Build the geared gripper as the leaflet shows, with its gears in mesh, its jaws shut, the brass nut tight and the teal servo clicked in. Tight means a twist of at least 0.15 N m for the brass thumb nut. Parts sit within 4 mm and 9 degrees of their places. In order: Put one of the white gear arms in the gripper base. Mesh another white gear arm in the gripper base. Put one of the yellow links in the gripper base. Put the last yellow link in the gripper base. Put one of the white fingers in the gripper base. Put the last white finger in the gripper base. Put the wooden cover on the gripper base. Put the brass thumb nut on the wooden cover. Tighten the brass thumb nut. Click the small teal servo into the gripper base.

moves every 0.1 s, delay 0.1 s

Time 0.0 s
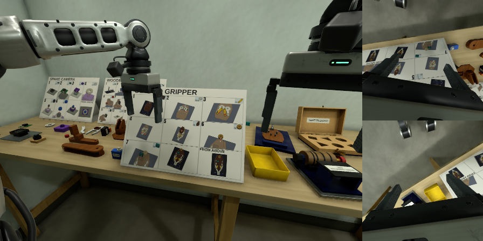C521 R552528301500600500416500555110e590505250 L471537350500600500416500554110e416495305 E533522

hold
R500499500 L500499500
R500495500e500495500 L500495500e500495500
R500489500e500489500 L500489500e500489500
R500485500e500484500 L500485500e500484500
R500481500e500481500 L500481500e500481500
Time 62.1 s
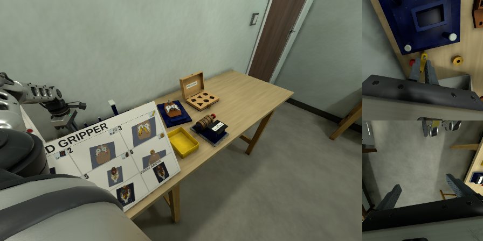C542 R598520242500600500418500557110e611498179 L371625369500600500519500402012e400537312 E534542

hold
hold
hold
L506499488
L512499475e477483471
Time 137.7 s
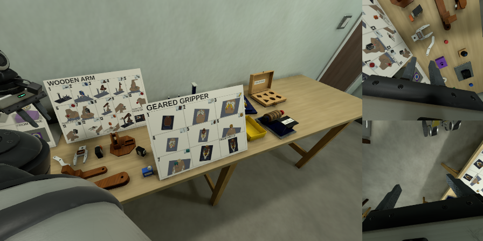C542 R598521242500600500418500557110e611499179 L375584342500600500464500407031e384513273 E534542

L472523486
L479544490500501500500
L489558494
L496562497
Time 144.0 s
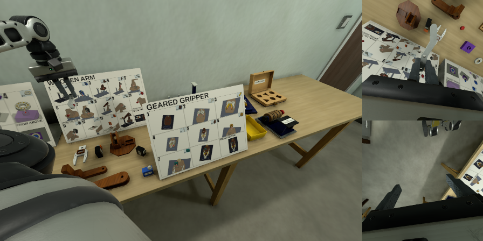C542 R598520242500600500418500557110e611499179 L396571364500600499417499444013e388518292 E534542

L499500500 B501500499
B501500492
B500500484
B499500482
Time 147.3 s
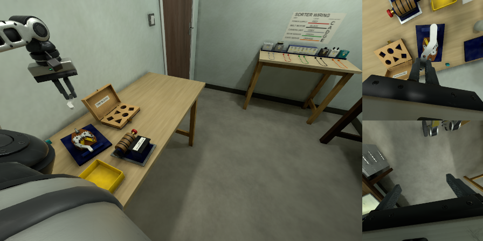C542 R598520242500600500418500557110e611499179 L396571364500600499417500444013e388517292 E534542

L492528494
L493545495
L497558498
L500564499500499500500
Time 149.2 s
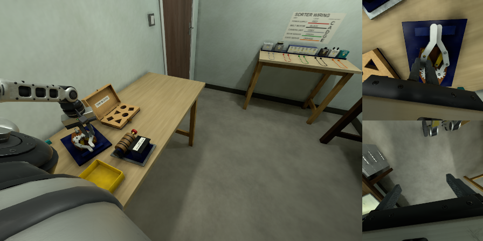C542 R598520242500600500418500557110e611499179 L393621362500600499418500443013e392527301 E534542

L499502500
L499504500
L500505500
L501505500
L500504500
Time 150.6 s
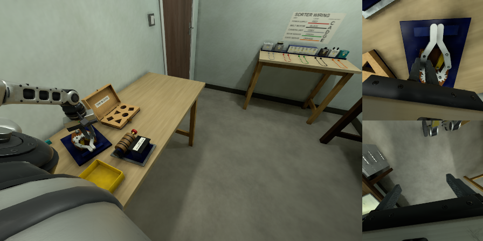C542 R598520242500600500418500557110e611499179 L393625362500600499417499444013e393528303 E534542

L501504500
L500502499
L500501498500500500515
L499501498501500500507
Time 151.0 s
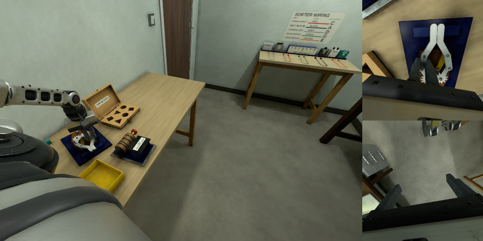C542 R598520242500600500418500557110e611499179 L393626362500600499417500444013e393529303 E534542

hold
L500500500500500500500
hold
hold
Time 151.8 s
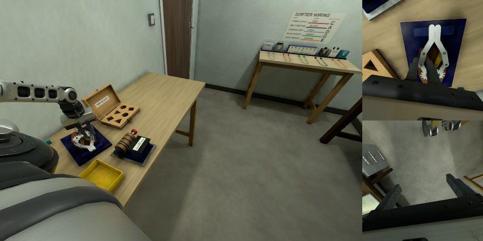C542 R598520242500600500418500557110e611499179 L393619361500600500417500444020e391525300 E534542

L497449473500492500500e487472462
L496461456500492500500
L494479447499494500500
L494493448499496499500
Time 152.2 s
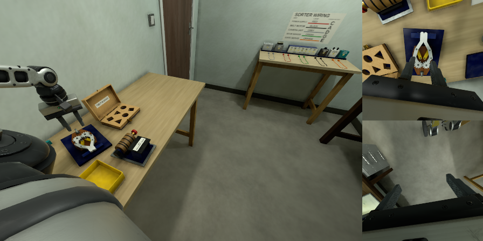C542 R598521242500600500418500557110e611499179 L392598350499600501424500435036e386513284 E534542

L497500468
L499501489
hold
hold
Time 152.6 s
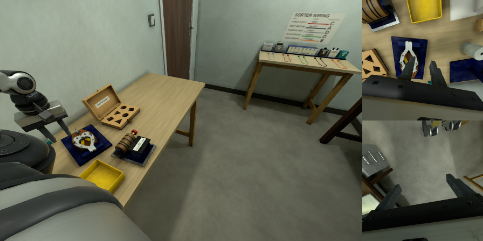C541 R598521242500600500418500557110e611499179 L390596336500600500426500433036e386507273 E534542

hold
hold
B496500504
B487500517
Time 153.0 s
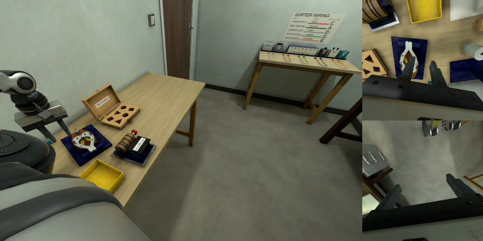C542 R598521242500600500418500557110e611499179 L390597336500600500426500433036e386507273 E534542

L499500499500499500500 B474499534
L498500497 B462498549
R498499499 L498500497 B454498559
B451498564
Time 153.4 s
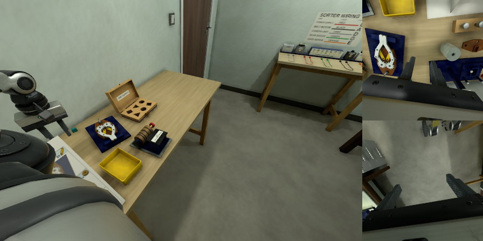C542 R598521242500600500418500557110e612499178 L390597336500600499427500432036e388507277 E534542

B453497562
L500499500 B459497553
L501499500 B469498540
B482500524
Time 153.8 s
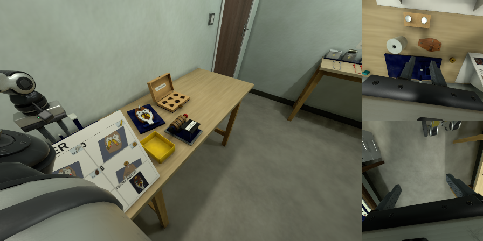C541 R598521242500600500418500557110e612499179 L390597336501600500426500432036e388507276 E534542

L502501502
R502501501 L503501503
L502500502
hold
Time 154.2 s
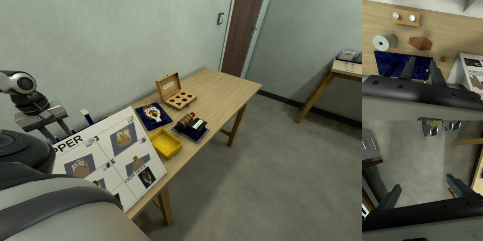C542 R598521242500600500418500557110e611499179 L390597336500600500426500432036e385507272 E534542

hold
hold
hold
R500500500
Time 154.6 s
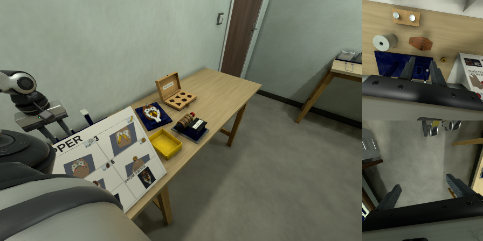C542 R598521242500600500418500557110e611499179 L390597336500600500426500432036e386507273 E534542

hold
hold
L500512502
L501525504
L501537503500501500500
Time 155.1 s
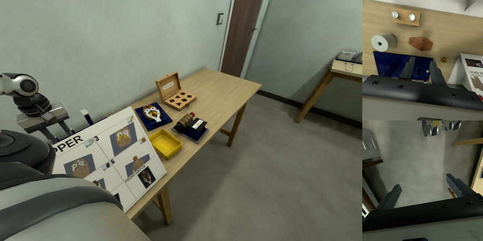C541 R598521242500600500418500557110e611499179 L390600336500600500426500432036e385507274 E534542

L500543501
L500543500
L500540500
L500533500
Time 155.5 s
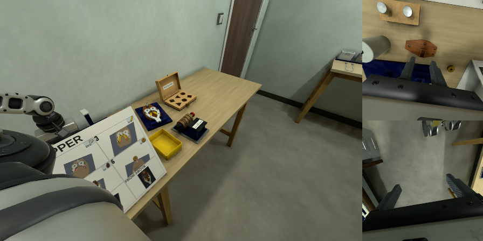C542 R598521242500600500418500557110e611499179 L391618337500600499426500433036e386514283 E534542

L501525500500501500500
L501514500
hold
L500500500
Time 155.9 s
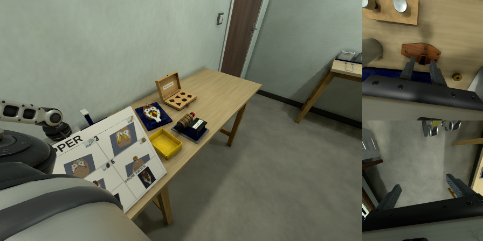C542 R598521242500600500418500557110e611499179 L391628337500600499425500434036e387519289 E534542

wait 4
L500500501
hold
hold
hold
L500506499
L499511499501500501500
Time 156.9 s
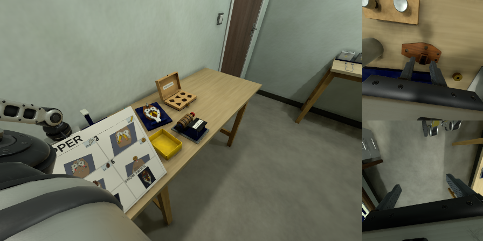C542 R598521242500600500418500557110e611499179 L391628337500600500425500434036e387519289 E534542

L499511499
L499508499
hold
L500501500
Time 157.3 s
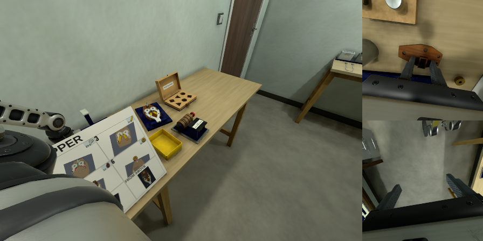C542 R598521242500600500418500557110e611499179 L390632337500600500425500434036e387521291 E534542

hold
L500500500500500500464
hold
hold
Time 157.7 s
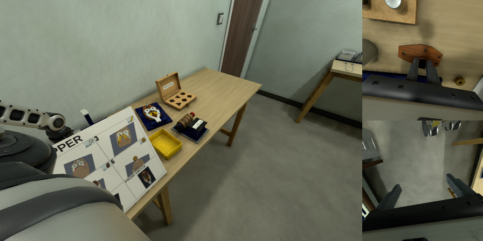C542 R598521242500600500418500557110e611499179 L390632337500600500425500434018e387521292 E534542

hold
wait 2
L500491500
L500481500
L500472499
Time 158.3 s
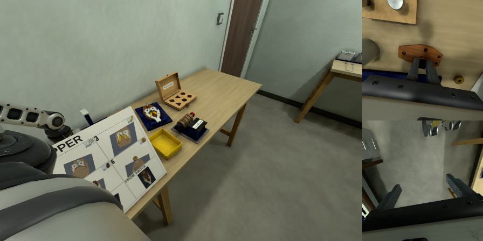C542 R598521242500600500418500557110e611499179 L390629337500600500425500434018e387520291 E534542

L500466499
L500462500e496487478
L500462501
L500467500
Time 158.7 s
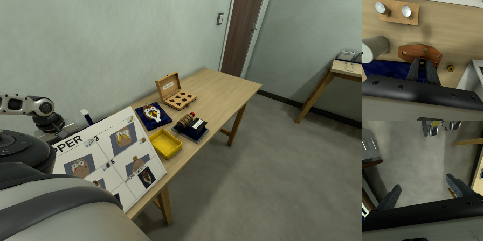C542 R598521242500600500418500557110e611499179 L390614337499600501425500434018e386514282 E534542

L500474499
L500486500
L500496500
hold
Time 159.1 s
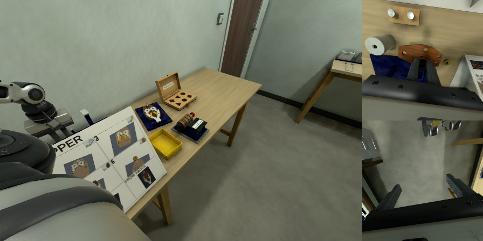C542 R598521242500600500418500557110e611499179 L390605337500600500425500434018e385510277 E534542

hold
L499486500500491500500
L499470500500480500500
L500459500499469500500
L501456501499461499500
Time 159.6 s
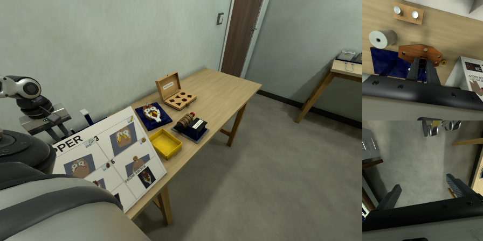C542 R598521242500600500418500557110e611499179 L390599337499600500436500423018e386507274 E534542

L499456502500456499500
L497459506500455500500
L493466515500455500500
L488474526500454500500
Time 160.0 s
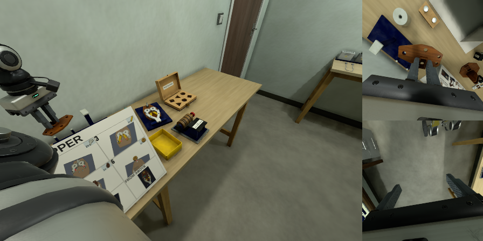C542 R598521242500600500418500557110e611499179 L390579338500600500494500400018e388499271 E534542

L484485535500454500500
L481495541500456500500
L479499544501464500500
L479501542501474500500
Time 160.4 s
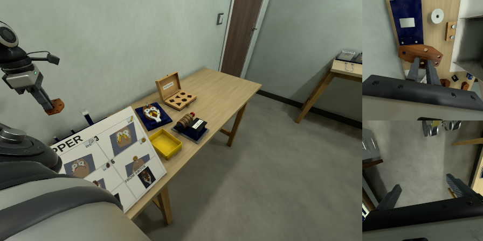C542 R598521242500600500418500557110e611499179 L383572352501600499559499419018e391499283 E534542

L487502526501486501500
hold
L499499501
hold
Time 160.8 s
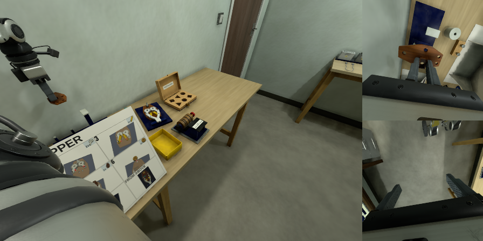C542 R598521242500600500418500557110e611499179 L377572364500600500577500436018e392506294 E534542

hold
L500500500
hold
B504500495
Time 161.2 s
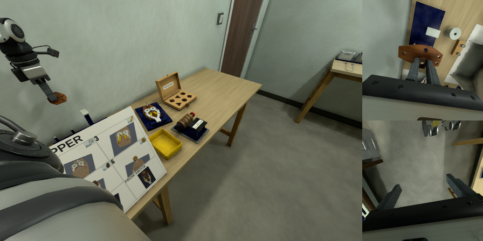C542 R598521242500600500418500557110e611499179 L377572364500600500577500436018e392506294 E534542

B514500482
B529499465
R503501502 L503501503499500500500 B541498450
B549498442
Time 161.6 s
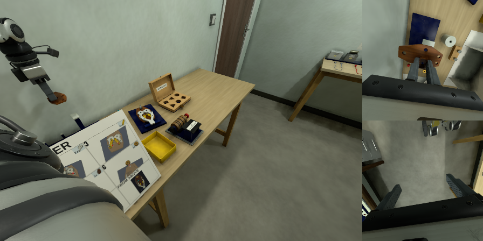C541 R598521242500600500418500557110e612499179 L377572364501600501577500436018e393506294 E535542

R501501500 L502500501 B550497440
B546497444
B536498455
B523500471
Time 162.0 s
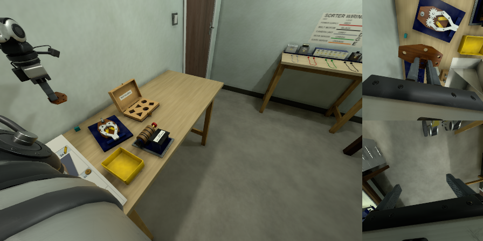C542 R598521241500600500418500557110e611499178 L377572364500600500577499436018e392506294 E534542

L497500498 B509500487
L496500497 B500500491
R499499499 B498500485
B499500483
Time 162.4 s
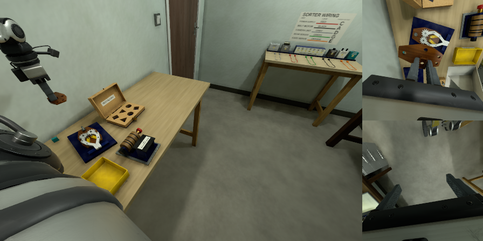C542 R598521241500600500418500557110e611499179 L377572364500600500577499436018e392506294 E534542

hold
hold
hold
hold
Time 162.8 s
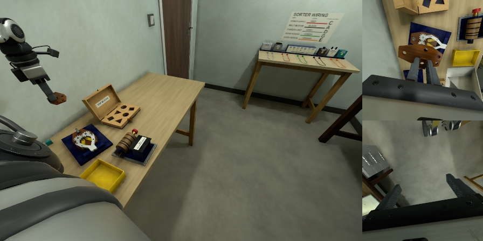C542 R598521242500600500418500557110e611499179 L377572364500600500577500436018e392506294 E534542

hold
L498514500
L496530501
L497544501
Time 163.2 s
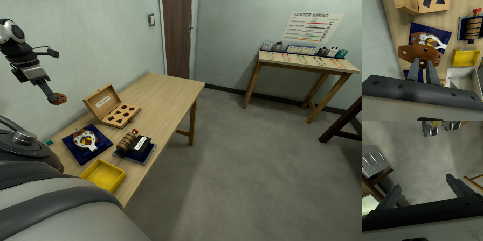C542 R598521242500600500418500557110e611499179 L377574364500600500577500436018e392507294 E534542

L499552500
L500557500
L500557500
L500550500
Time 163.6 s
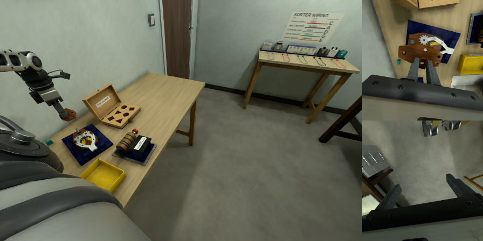C542 R598521242500600500418500557110e611499179 L376596364501600500577499436018e392516298 E534542

L500541500
L500531500
L500523499
L500512499
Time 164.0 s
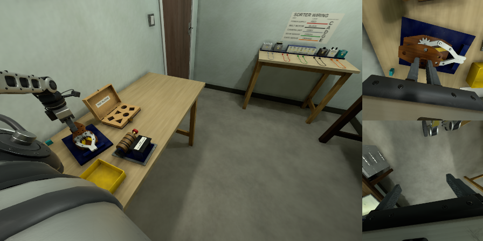C542 R598521242500600500418500557110e611499179 L376615364501600500577499436018e393525303 E534542

hold
hold
hold
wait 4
L499502500500499500500
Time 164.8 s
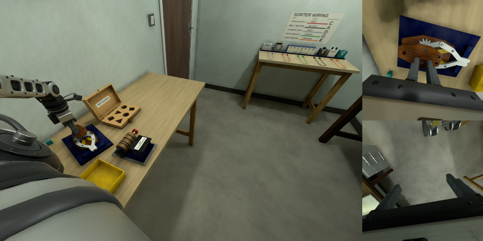C542 R598521242500600500418500557110e611499179 L376618364501600500577500436018e394526304 E534542

L499504500
L499505499
L499504499
L500503500
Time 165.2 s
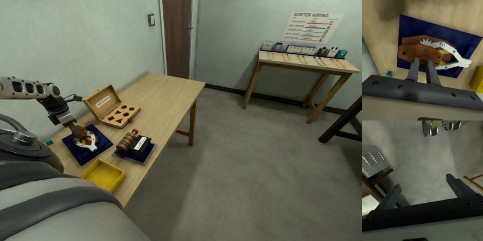C542 R598521242500600500418500557110e611499179 L376620364501600500577500437018e394527304 E534542

L500502500
hold
hold
hold
L500504500
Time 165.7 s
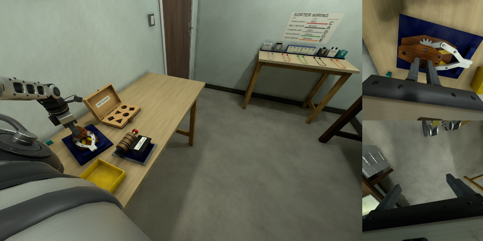C542 R598521242500600500418500557110e611499179 L376620364501600500577500437018e394528305 E534542

L501507500
L501507500
L500505500
L499504500
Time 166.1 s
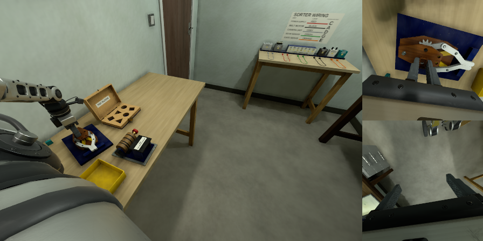C542 R598521242500600500418500557110e611499179 L376623364501600500577499437018e394529305 E534542

L500503500
L501502500
L500502500
hold
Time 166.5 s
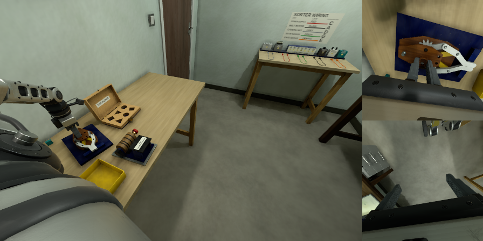C542 R598521242500600500418500557110e611499179 L376624364501600500577500437018e394530306 E534542

hold
hold
L501501500500501500500
L501502500500501500514
L500502500500500500508
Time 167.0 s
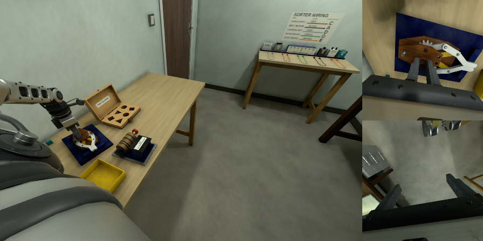C542 R598521242500600500418500557110e611499179 L376625364501600500577500436019e395530306 E534542

hold
hold
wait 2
L500484500500501500500
L500467500
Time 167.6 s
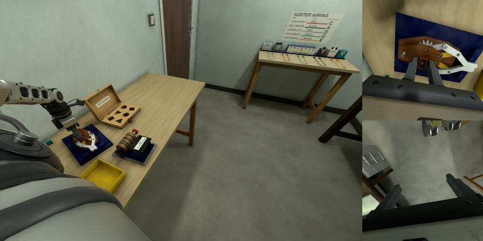C542 R598521242500600500418500557110e611499179 L376625364501600500577500436026e395531306 E534542

L500452500500504500500
L501444499500507500516
L500439499500510500500
L500437499500512500500
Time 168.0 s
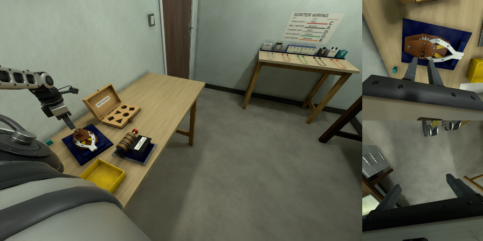C542 R598521242500600500418500557110e611499179 L376606364500600500573500432030e392519300 E534542

L498436495499513500500
L495439488499514500500
L486456472500515499500
L476475455500515499500
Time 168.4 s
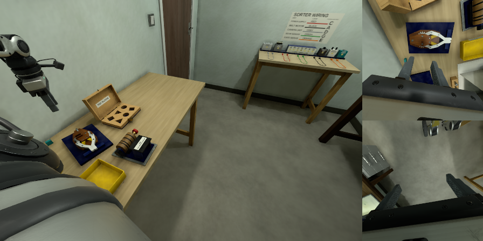C542 R598521242500600500418500557110e611499179 L375578361500600500558500419042e391507292 E534542

L471490445500514500500
L470498442499514500500
L470501442499513500500
L470501444500511500500
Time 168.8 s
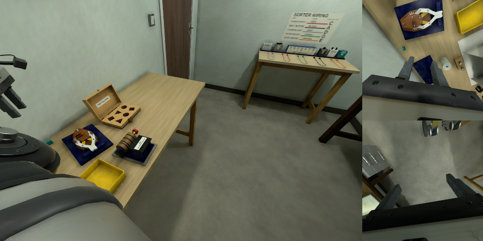C542 R598521242500600500418500557110e611499179 L363571339500600500539500408042e389499273 E534542

L472501447499508500500
L476501454499505500500
L486501473499503499500
hold
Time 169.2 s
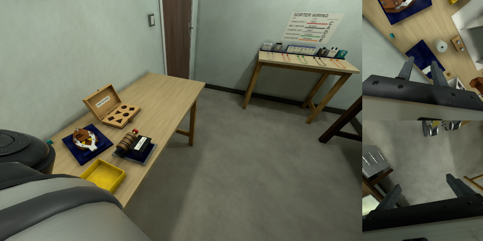C542 R598521242500600500418500557110e611499179 L351572316500600500526500404042e388499256 E534542

hold
hold
B500500501
B499500509
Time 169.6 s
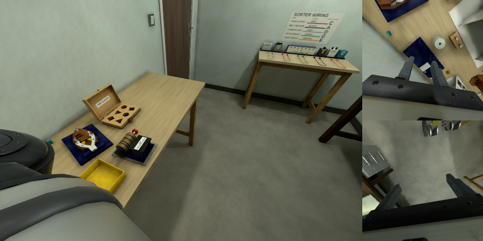C542 R598521242500600500418500557110e611499179 L350572314501600500525499403042e388500255 E534542

B498500523
L499500499 B496500539
R499500501 B495500553
L499500498 B495500562
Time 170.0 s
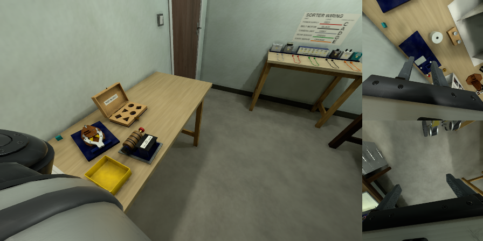C542 R598521242500600500418500557110e611499179 L350572314501600499525499403042e388499255 E534542

B494499567
B494499567
B494500562
B495500554
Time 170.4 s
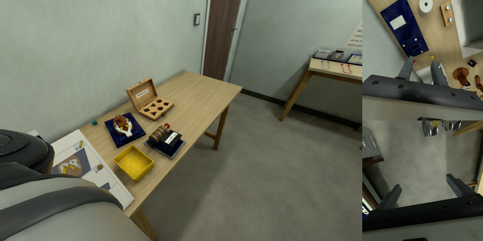C542 R598521242500600500418500557110e611499179 L350572313501600499525499403042e388500255 E534542

L500500501 B497500542
B498500527
L501499501 B499500511
R501500499 L501500502
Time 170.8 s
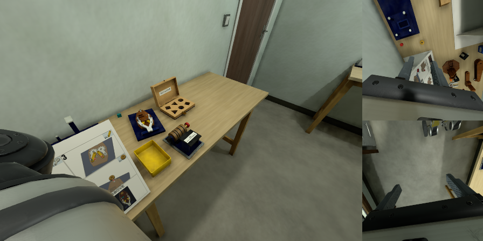C542 R598521242500600500418500557110e611499179 L350572313501600500525499403042e388500255 E534542

hold
hold
hold
hold
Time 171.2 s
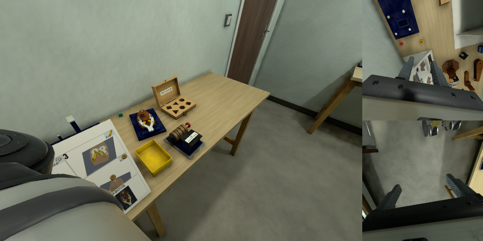C542 R598521242500600500418500557110e611499179 L350572314501600500525499403042e388500255 E534542

L500515503
L499532505
L499547504
L500557501
